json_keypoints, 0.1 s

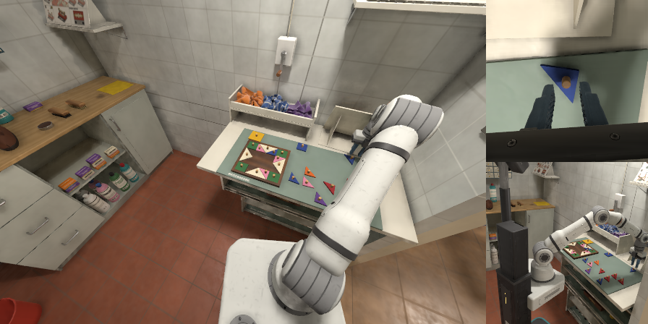R 613 -376 60, 0 0 -100, -31 -95 0, 29. Base. Camera 1 156 662, 64 5 -76, 8 -100 0
{"arm": {"points": [613.3, -375.8, 180.4, 620.9, -353.2, 60.3, 605.8, -399.4, 60.5]}, "base": [0.0, 0.0, 0.000]}

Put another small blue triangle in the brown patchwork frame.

{"arm": {"points": [613.4, -374.8, 170.6, 621.0, -352.2, 50.5, 605.9, -398.4, 50.7]}}
